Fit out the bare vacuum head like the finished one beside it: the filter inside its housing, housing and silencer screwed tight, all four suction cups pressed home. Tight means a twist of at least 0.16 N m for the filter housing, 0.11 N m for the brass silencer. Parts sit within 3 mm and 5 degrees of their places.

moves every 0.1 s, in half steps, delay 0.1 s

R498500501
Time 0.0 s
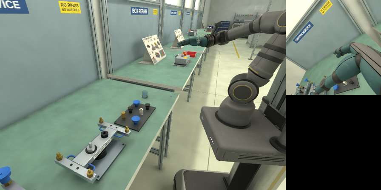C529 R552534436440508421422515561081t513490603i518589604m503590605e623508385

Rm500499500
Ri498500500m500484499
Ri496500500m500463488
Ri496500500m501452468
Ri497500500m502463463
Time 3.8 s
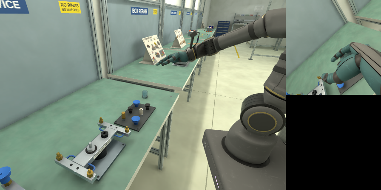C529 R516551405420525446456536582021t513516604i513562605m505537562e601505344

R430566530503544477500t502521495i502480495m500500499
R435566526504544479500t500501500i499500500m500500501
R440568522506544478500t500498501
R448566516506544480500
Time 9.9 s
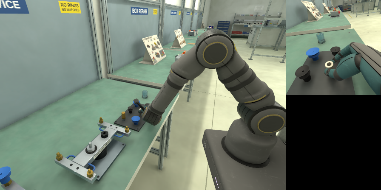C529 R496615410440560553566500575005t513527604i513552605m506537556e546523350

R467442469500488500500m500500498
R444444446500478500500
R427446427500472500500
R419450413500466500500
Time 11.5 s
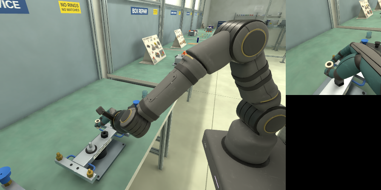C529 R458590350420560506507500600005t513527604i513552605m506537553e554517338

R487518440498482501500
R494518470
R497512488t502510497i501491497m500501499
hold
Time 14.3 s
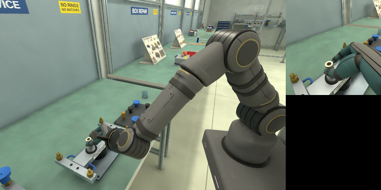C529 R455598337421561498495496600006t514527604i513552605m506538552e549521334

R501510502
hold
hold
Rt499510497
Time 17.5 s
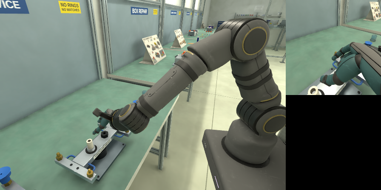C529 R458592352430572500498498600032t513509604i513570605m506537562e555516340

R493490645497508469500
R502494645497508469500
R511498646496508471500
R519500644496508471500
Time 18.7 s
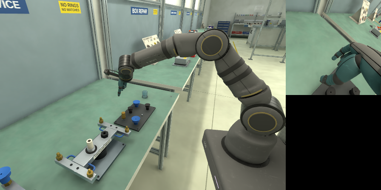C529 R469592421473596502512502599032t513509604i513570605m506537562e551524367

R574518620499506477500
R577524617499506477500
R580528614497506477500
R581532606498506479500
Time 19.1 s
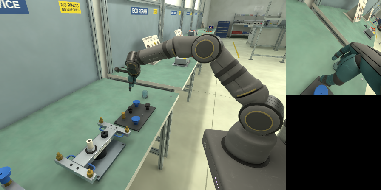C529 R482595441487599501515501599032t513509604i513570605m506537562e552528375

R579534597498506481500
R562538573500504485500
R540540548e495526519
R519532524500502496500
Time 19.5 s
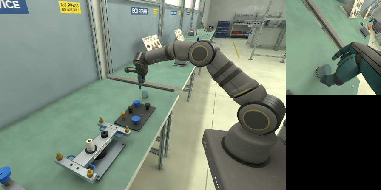C529 R495601457498600500519501598032t513509604i513570605m506537562e553534383

hold
hold
hold
hold
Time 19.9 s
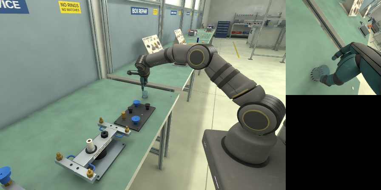C529 R498605460500600500519500598032t513509604i513570605m506537562e552537384

hold
hold
R498498496
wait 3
R500500500
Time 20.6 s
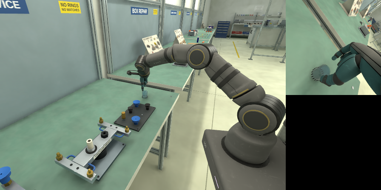C529 R497605460500600500519500598032t513509604i513570605m506537562e552536384

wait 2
R506510499
R510522498
R511532500
R506534499502498499500
R504534500
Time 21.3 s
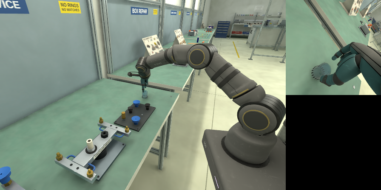C529 R499607460500600500519500598032t513509604i513570605m506537562e552536384

R500532500
R500522500
hold
hold
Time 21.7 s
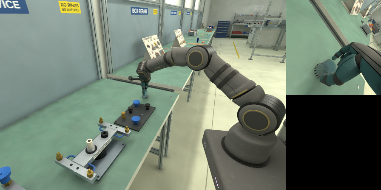C529 R499613460500600500519500598032t513509604i513570605m506537562e552538385

hold
Rt500504500i500497500
Rt500506500i500495500
Ri500495500
Rt500504500i500495500
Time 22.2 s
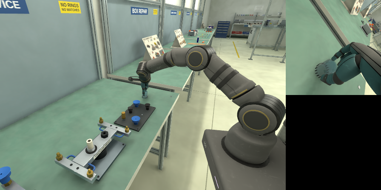C529 R499613460500600501519499598026t513513604i513566605m506537562e551538385

Rt500504500i500495500
Ri500495500
Rt500504500i500496500
Rt500501500i500498500
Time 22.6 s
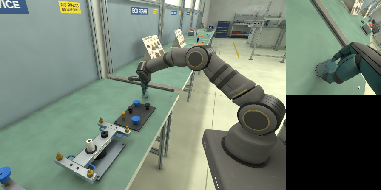C529 R499613460500600501519499598021t513516604i513562605m506537562e551538385

Rt500505499i501495499m500500499
Rt500510498i501491498m500500497
Ri501490498
Rt501511498i501489498m500500497
Rm500500497
hold
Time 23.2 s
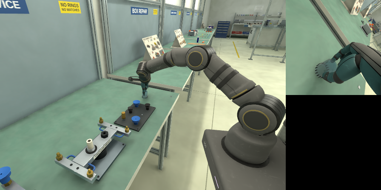C529 R499613460500600501519499598019t513517604i513560605m506537559e551538385

Rm500500497
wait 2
R499480498m500500498
R496460495
R483444481500496500500
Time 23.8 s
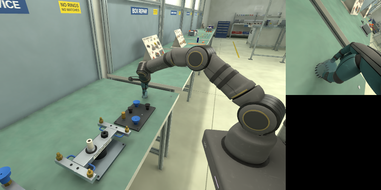C529 R499613460500600501519499598019t513517604i513560605m506537555e552538385

R464444461500490500500m500501498
R439450435500482500500
R422454416500478500500
R413458400499476498500
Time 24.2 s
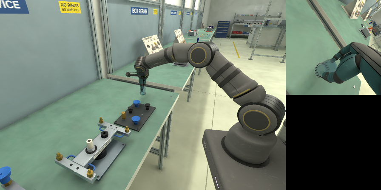C529 R494604455500600501514499599019t513517604i513560605m506538553e552534382

R413460394499474498500
R416462388500472500500
R422462386498472501500
R427464381498472501500
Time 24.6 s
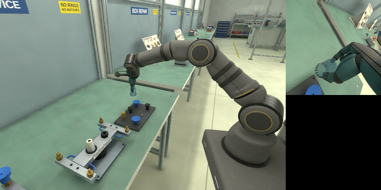C529 R480598438501600501500499600020t513517604i513560605m506538553e549531375

R430466380498472501500e486482454
R432470375500472500500
R438470372500472500500
R445474369500472500500
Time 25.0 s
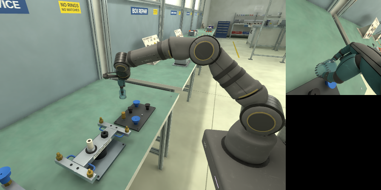C529 R468592419500600500484500599020t513517604i513560605m506538553e548528368

R449474367500472500500
R454476365498472501500
R460478363498472501500
R466480362498472501500
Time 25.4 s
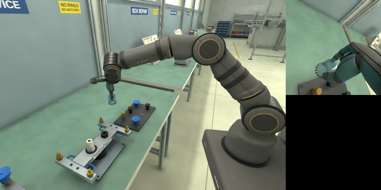C529 R459588397500600501468499595020t513517604i513560605m506538553e546526361

R473482361500472500500
R478486359499470498500
R484486359499470498500
R491488358500470500500
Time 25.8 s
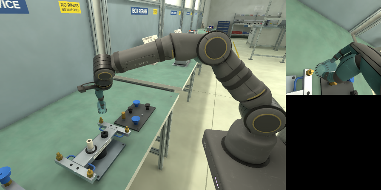C529 R454585374500600500454500589020t513517604i513560605m506538553e546524355

R495490358500470500500
R501494362498472501500
R504498374498474501500
R506508404498480501500
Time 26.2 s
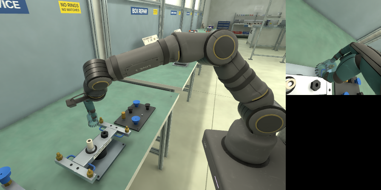C529 R453583351500600501439500579020t513517604i513560605m506538553e546523349

R504518435500486500500
R504518468
hold
hold
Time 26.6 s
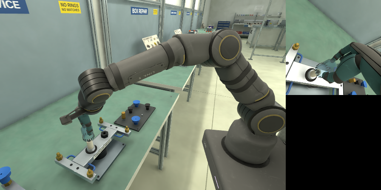C529 R454585337500600500432500573020t513517604i513560605m506538553e546523345

hold
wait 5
R500502504
R500506504
R502510506e502498495
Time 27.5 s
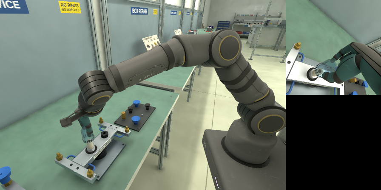C529 R454586337500600500432500573020t513517604i513560605m506538553e546523345

R502512504
R501512502
R500510500
R501512502
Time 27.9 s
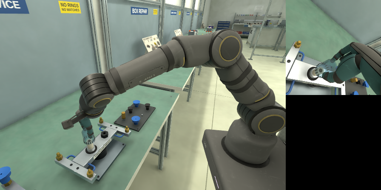C529 R454588338500600500432500573020t513517604i513560605m506538553e546523344

R501512502
R501512502
R498512501
R500512500
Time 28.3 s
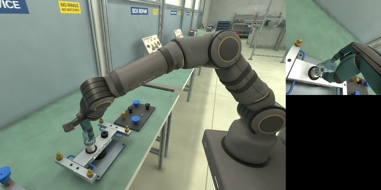C529 R454590338500600500432500573020t513517604i513560605m506538553e546523344

R500512500
R501512502
R501512502
R501512502
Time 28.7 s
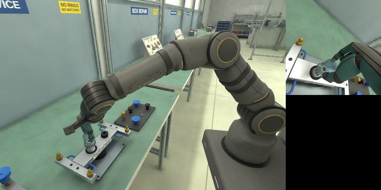C529 R454592337500600500432500573020t513517604i513560605m506538553e545523344

R501512502
R499512503
R499512503
R498510501
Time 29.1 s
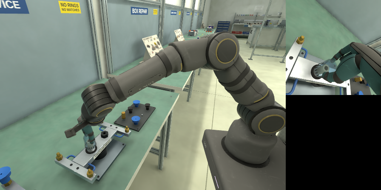C529 R454594338500600500432500573020t513517604i513560605m506538553e545524344

R500510500
R500510500
hold
hold
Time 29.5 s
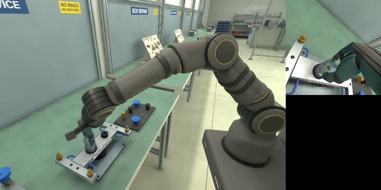C529 R454596337500600500432500573020t513516604i513560605m506538553e544524344

R499500503
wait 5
Rt501510498m500500501
R500500504t500499500i500501500
Rt499495500i500505500m500500502
Rt495496500i505504500m500500502
R501500502t489500500i511501500m500500502
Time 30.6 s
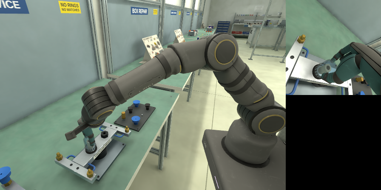C529 R454596338500600500432500573023t513514604i513561605m506538554e544524344

Rt484505500i515496500m500500502
Rt485507500i513494500
Rt493509500i506492500m500500502
Rt503512500i499489499
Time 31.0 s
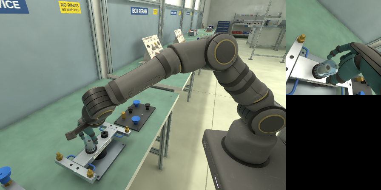C529 R454596338500600500432500573021t498515605i528560605m506538556e544524344

Rt509514499i494487497
Rt511510500i493490497
hold
Rt511508499i493491497
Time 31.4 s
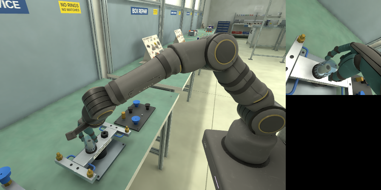C529 R454596338500600500432500573011t498522605i528553605m506538557e544524344

Rt512508499i493492497
Rt513509498i492492497
Rt513510498i491491497m500500501
Rt513511498i492491497
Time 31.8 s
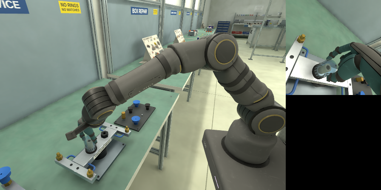C529 R454596338500600500432500573016t502519605i524556605m506538557e544524344

Rt512512497i493489497
Rt511514497
Rt506501500i496501500
Rt504498500i498503500
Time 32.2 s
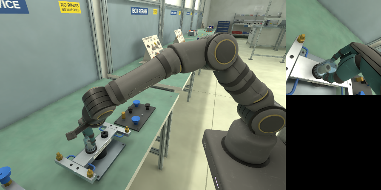C529 R454596338500600500432500573020t511516605i514559605m506538558e544524344

Rt503496500i498505500
Rt500497499i502504499
Rt492500499i509502499
Rt484504500i515497500
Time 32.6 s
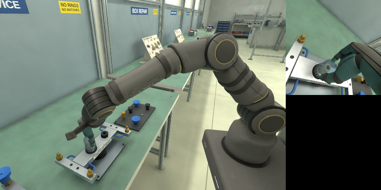C529 R454596338500600500432500573026t514512605i512563605m506538558e544524344

Rt482507500i516493500
Rt488508500i510492500
Rt498511500i502490499
Rt507513500i495488498
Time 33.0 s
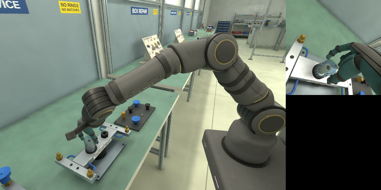C529 R454596338500600500432500573019t496517605i529558605m506538558e544524344

Rt510513499i493487497
Rt511509500i494491498
Rt511508499i493491497
Rt512507499i493492497
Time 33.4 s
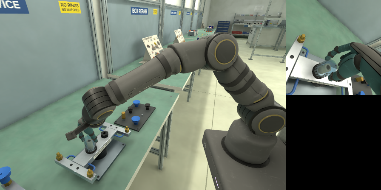C529 R454596338500600500432500573011t498522605i528553605m506538558e544524344

Rt512508499i492492497
Rt513509498i492492497
Rt513510498i491491497
Rt513512497i492490497
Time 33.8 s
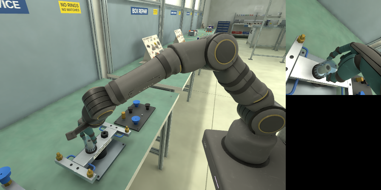C529 R454596338500600500432500573016t503518605i523556605m506538558e545524344

Rt512513497i494489497
Ri497489497
Rt504500500i497503500
Rt502497500i498506500
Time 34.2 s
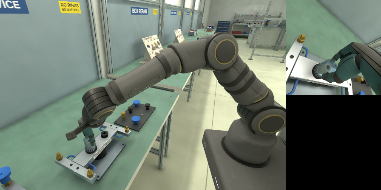C529 R454596338500600500432500573020t513516605i513558605m506538558e545524344

Rt500496500i500505500
Rt495498500i506503500
Rt487501500i513499500
Rt482506500i517495500
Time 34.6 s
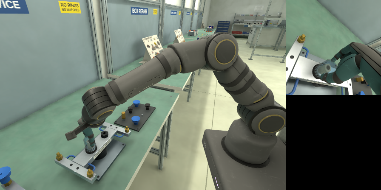C529 R454596338500600500432500573026t513512605i513564605m506538558e544524344

Rt485508500i513493500
Rt494510499i505491499
Rt504512499i497488498
Rt509514499i493487497
